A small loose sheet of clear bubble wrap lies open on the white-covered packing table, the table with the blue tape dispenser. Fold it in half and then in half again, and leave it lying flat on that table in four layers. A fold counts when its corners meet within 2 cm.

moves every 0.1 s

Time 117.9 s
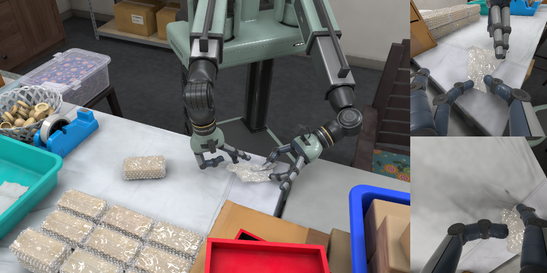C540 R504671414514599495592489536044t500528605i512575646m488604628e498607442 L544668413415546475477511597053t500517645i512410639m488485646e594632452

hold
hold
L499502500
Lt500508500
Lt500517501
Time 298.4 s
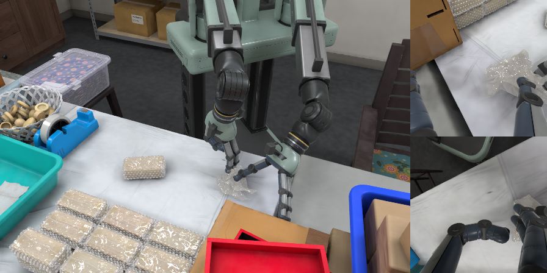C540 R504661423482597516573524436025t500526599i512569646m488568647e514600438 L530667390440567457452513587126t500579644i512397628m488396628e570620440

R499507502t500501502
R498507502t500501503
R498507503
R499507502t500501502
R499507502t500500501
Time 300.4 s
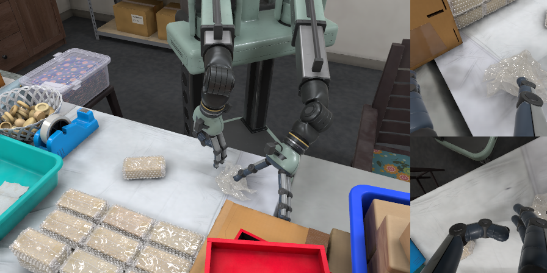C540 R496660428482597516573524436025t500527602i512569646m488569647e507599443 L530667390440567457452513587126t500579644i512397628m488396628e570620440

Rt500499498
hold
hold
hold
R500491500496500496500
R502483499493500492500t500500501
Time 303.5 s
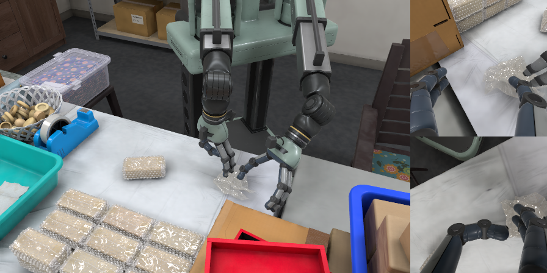C540 R502666423493600506574510434025t500527602i512570646m488569646e507603444 L531661390440568457453513587108t500563645i512438646m488438646e571615441

Rt500501502 L504472503499500500500t500496500i500513500m500513500
L507476507496501499500i500512500m500512500
Rt500500499 L511483513492503498500t500496500i500512500m500512500
Rt500499499 L514489519489505497500t500493500i500513500m500512500
L516493522487506496500t500490500i500512500m500512500
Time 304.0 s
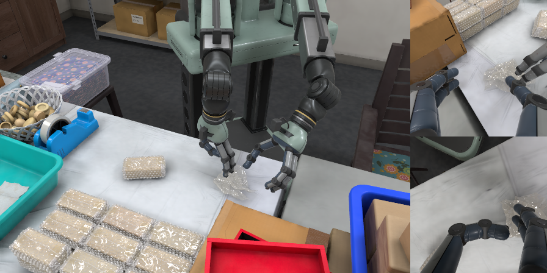C540 R502666423493600506574510434025t500528603i512570646m488569646e507603444 L534652394440566454455520587081t500557646i512458646m488458646e573609446

L517495524486507495500t500488500i500510500m500511500
Rt500499497 L518495524486506495500t500488500i500505500m500505500
L518496524486506495500t500489500i500504500m500504500
Rt500499497 L517497523486506495500t500490500
Rt500500499 L514500518485506494500t500499500i500501500m500501500
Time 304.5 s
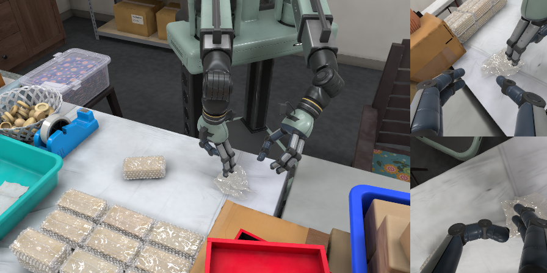C540 R502666423493600506574510434026t500526600i512570646m488569646e507603444 L541650404440560447465540585054t500539646i512468646m488468647e579610461

Rt500500501 L510504512485506493500t500494499i500507499m500507499
Rt500501502 L505508505485505493500t500495500i500501500m500501500
L501511500485505492500
Rt500500499 L499513498485504492500t500496500i500501500m500501500
L499514497485504491500t500498500i500498500m500498500
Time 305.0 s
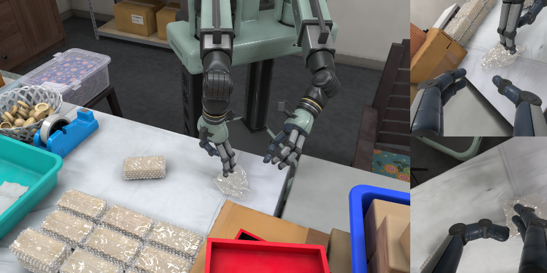C540 R502666423493600506574510434026t500527601i512570646m488569646e507603444 L543653406442554439476560576046t500533646i512470646m488470646e580615468

L499515497485504491500
L499514496485504491500m500498500
Rt500500501 L499512497487503493500
hold
L500504499496501498500
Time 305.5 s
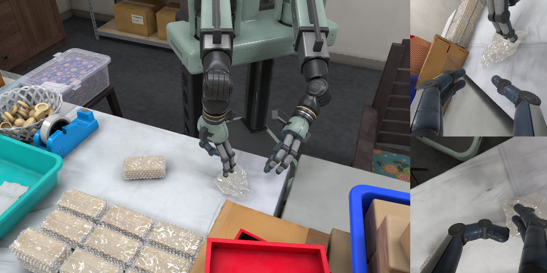C540 R502666423493600506574510434026t500526600i512570646m488569646e507603444 L542658405444548432486575564046t500532645i512469646m488469646e579622470

hold
Rt500500499
L500500499
hold
hold
L500500499
L500500498
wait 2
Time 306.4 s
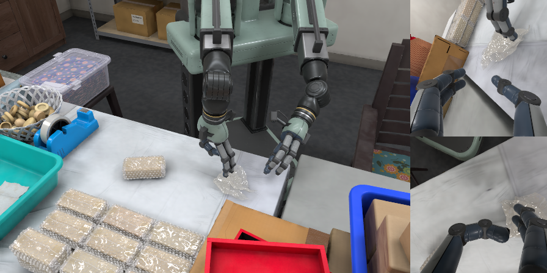C540 R502666423493600506574510434026t500526600i512570646m488569646e507603444 L542658405445547432487576563046t500532645i512469646m488469646e578622470

L500500499
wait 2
L495504496503500498500
L490508492506500496500
L486511488508501494500
L486512487509501493500
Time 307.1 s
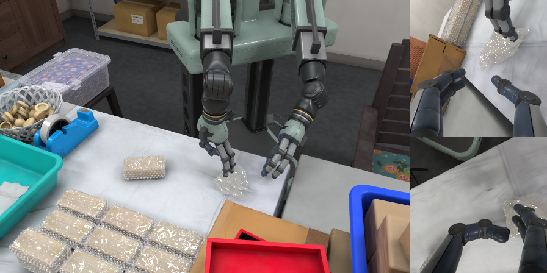C540 R502666423492600506574510434026t500526600i512570646m488569646e507603444 L540660403446552434490574567046t500532645i512469646m488469646e576621467

L486511487508500493500
L487509488506500494500
L489506489504500496500
L491504490
L492503490
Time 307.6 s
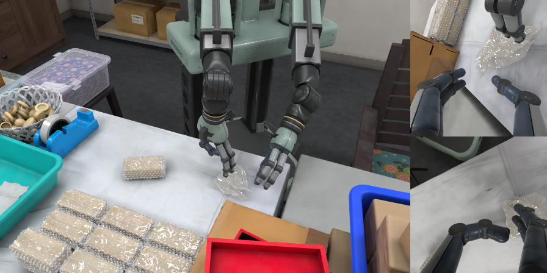C540 R502666423493600506574510434026t500526600i512570646m488569646e507603444 L535664399450561439496569573046t500532645i512469646m488469646e569620460

L493502490
L493501490
L494500490
L494500490
L495499491
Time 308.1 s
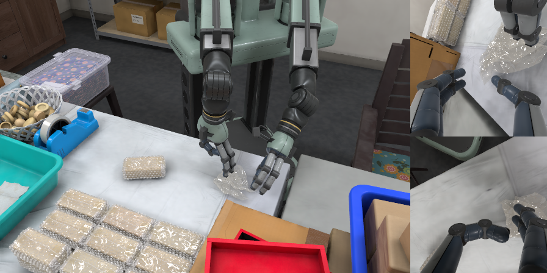C540 R502666423493600506574510434026t500526600i512570646m488569646e507603444 L532664395450562439496568573046t500532645i512469646m488469646e567621456

L495498491
L494496491
L494495492
L494494492
L494494492
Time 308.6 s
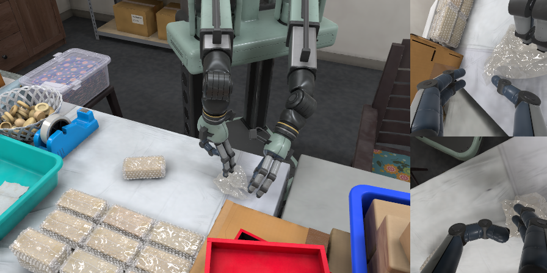C540 R502666423493600506574510434026t500526600i512570646m488569646e507603444 L530663392450562439496568573046t500532645i512469646m488469646e565620453

L493494491
L492496490
L491498489
L491500489
L491501490
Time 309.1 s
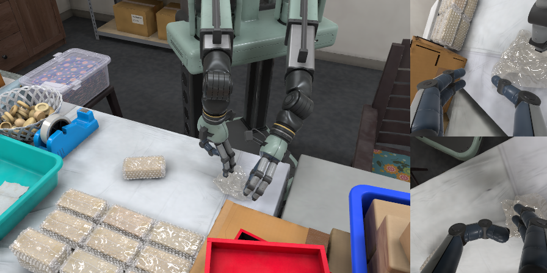C540 R502666423493600506574510434026t500526600i512570646m488569646e507603444 L526661388450562439496568573046t500532645i512469646m488469646e562619449

L494503493
L496506496
L498508498
L499509499
L499509499
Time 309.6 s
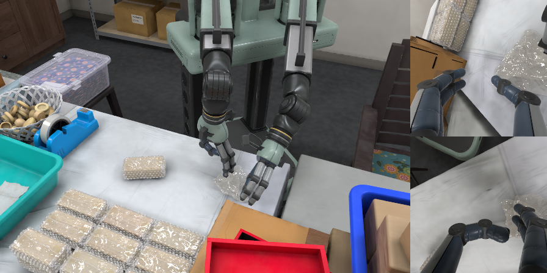C540 R502666423493600506574510434026t500526600i512570646m488569646e507603444 L524663386450561439496568573045t500531645i512469646m488469646e560620447

L499509499
L499508499
Lt500505501
Lt500507501
Lt500509502
Lt500510502
Lt500511502
R500500500503500502500 Lt500512503
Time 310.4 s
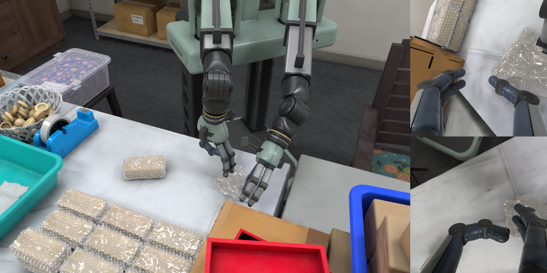C540 R502666423492600506574510434026t500526600i512570646m488570646e507603444 L524665387450562439495568573041t500527644i512469646m488469646e560622447

R500489500501500501500 Lt500513503
R500481499500501500500 Lt500514503
R500476498500502500500 Lt500515503
R501478496501505501500 Lt500515503
R501483493503510502500 Lt500516502
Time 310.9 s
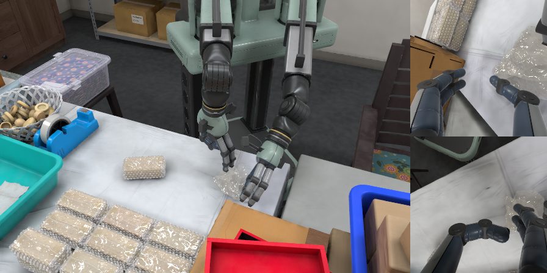C540 R502660423493600506573509432026t500526600i512570646m488569646e507598444 L524664386450562439495568573043t500529645i512469646m488469646e560621447

R502491491503513502500 Lt500516502
R503497490503512502500 Lt500516502
R503504491502509502500 Lt500517502
R502510493t500500501
R501513495 Lt500518502
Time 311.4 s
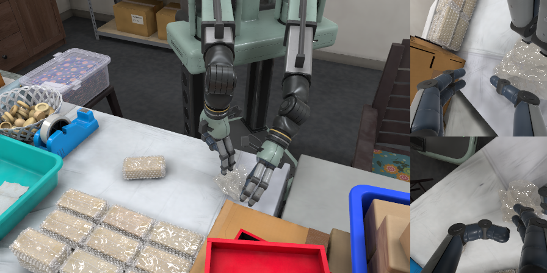C540 R503659420491599510562514423026t500527600i512569646m488569646e508597438 L524664386450562439495568573044t500529645i512469646m488469646e560621447

R500514497t500500501
R498514499t500500501 Lt500519502
R497513500 Lt500519502
R496512501t500500501 Lt500520502
R495510502t500501502
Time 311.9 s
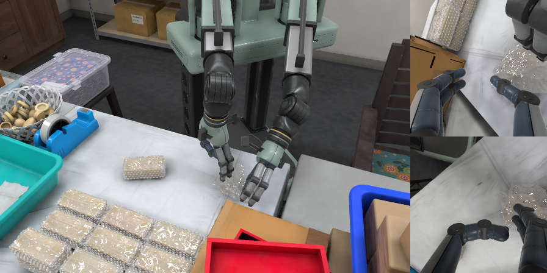C540 R502664419491599510562513423026t500527601i512570646m488570646e507601438 L524664386450562439495568573044t500530645i512469646m488469646e560621447

R494508502t500501502
R493507503t500501503 Lt500520501
R492507503
R491506504
R491507504502501501500t500500499
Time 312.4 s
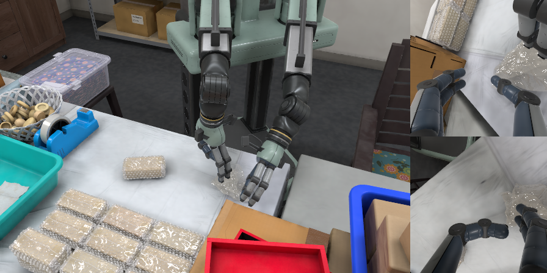C540 R500665420493599508563511423029t500528605i512574645m488574645e505602440 L524664386450561439495568573045t500531645i512469646m488469646e560621447

R492508503t500499497
R493509503
R494510502
R494510502 Lt500519501
hold
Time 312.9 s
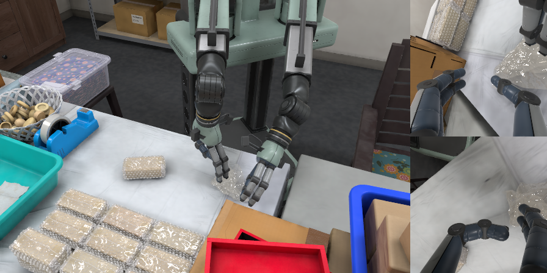C540 R498667421494600507563509423034t500527602i512578643m488578643e503603441 L524664386450561439495568573045t500531645i512469646m488469646e560621447

R496509501
hold
Rt500500501
hold
R497506500
R499499498 Lt500519501
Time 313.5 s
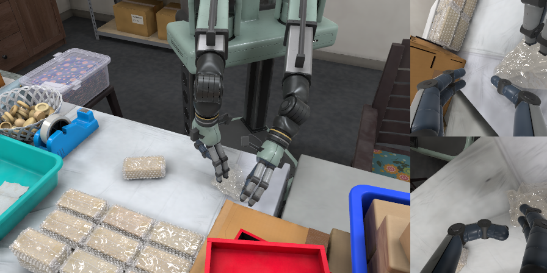C540 R498667421495600506563508423034t500527603i512579643m488579643e503603442 L524664386450561439495568573045t500531645i512469646m488469646e560621447

R500490496
R499485498
R498483501
R498487502
hold
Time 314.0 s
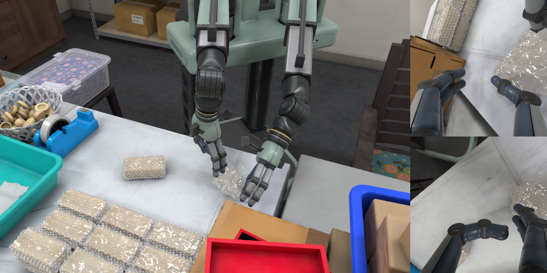C540 R498662422492599510562513422026t500527603i512570646m488570646e503599440 L524664386450562439495568573045t500531645i512469646m488469646e560621447

hold
Rt500500499
hold
Rt500500501
Rt500501502
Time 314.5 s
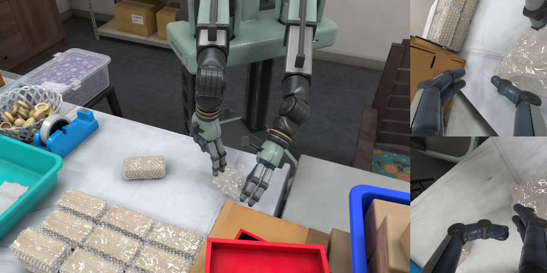C540 R497661422492599510562513422025t500527603i512569646m488570646e504599440 L524664386450562439495568573045t500531645i512469646m488469646e560621447

Rt500500501 Lt500518502
R500500499t500500497
Rt500499497
hold
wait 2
R501507498500503500500t500500501
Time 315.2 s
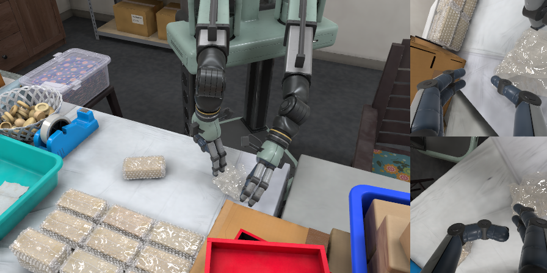C540 R497661422492599511562513422026t500527601i512569646m488570646e504599440 L524664386450562439495568573045t500531645i512469646m488469646e560621447

R502513498501505500500t500501502
R502516498501505500500t500501502
R501514499t500501502
R500512500
R499511500
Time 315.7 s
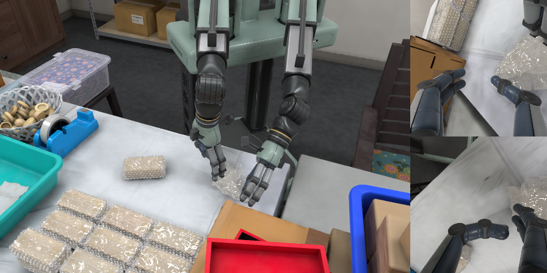C540 R498666421493599511558513419024t500528603i512569646m488569646e503602439 L524664386450561439495568573045t500531645i512469646m488469646e560621447

hold
Rt500499497 Lt500517502
R500508499
hold
Rt500499498
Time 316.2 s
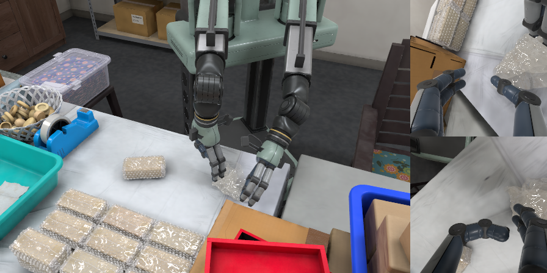C540 R498666421494599509558510419026t500527600i512570646m488570646e503603440 L524664386450561439495568573045t500530645i512469646m488469646e560621447

hold
R500500499t500500501
R500488499
R502481496
R506480491
R508488489t500500499
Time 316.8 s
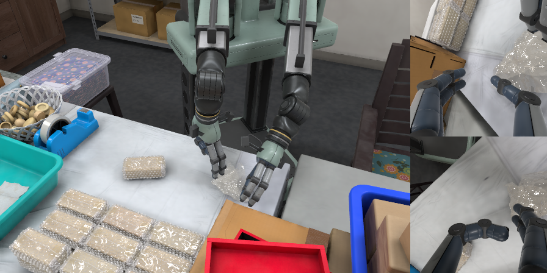C540 R498662421493599511558513419025t500526601i512569646m488569646e504600439 L524664386450562439495568573045t500530645i512469646m488469646e560621447

R506500492
R503509496
R500513500t500500501
R499513501t500501503 Lt500518502
R498512501
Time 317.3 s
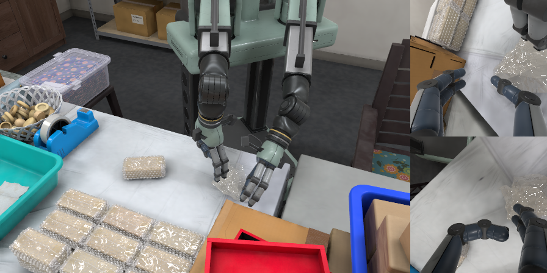C540 R499664419492599512558514420025t500527602i512569646m488569647e505601437 L524664386450562439495568573045t500531645i512469646m488469646e560621447

R498511501t500500499
R498512502t500500499
R498512502t500500501
Rt500500501
Rt500499498
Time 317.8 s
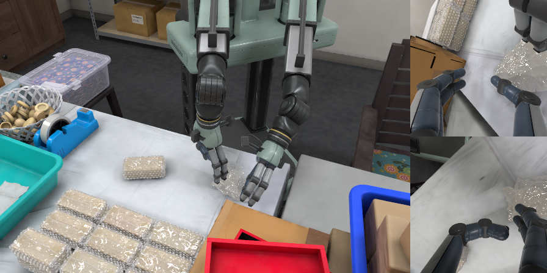C540 R499666420494599509558511419027t500527603i512572645m488572645e503603439 L524664386450561439495568573045t500531645i512469646m488469646e560621447

Lt500518502
hold
hold
R500495499
R502484499
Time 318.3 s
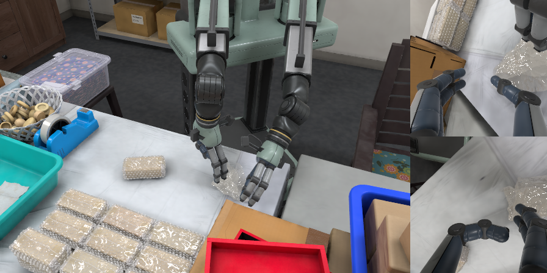C540 R499665420494599508558510419028t500526600i512572645m488572645e503602439 L524664386450561439495568573045t500530645i512469646m488469646e560621447

R507483501
R511489503
R510500504
R505509503501500501500
R501513502
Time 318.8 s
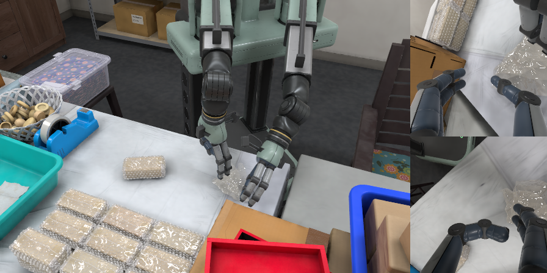C540 R501663421492599511558514420026t500526600i512569646m488569646e506600439 L524664386450562439495568573045t500531645i512469646m488469646e560621447

R499513502
R498513502
R498513503
R498512502
R499509501
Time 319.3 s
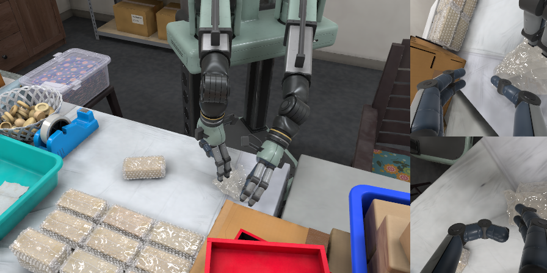C540 R501666422494599509558511419029t500526600i512572645m488572645e506603441 L524664386450561439495568573045t500531645i512469646m488469646e560621447

R499502500503499502500
R499494499504497502500
R502488499504493503500
R505485500503490502500
R509489502502489502500
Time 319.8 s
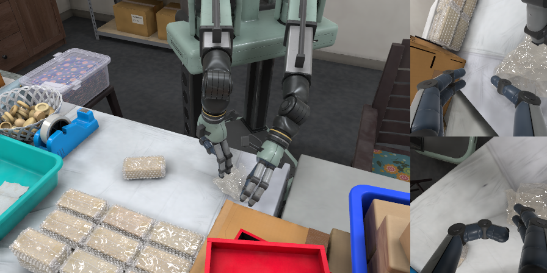C540 R502662422492599510564513424026t500526600i512570646m488570646e506600440 L524664386450562439495568573045t500531645i512469646m488469646e560621447

R510497503502490501500
R507505503501493501500
R504511502501496500500
R500512502
R499512502
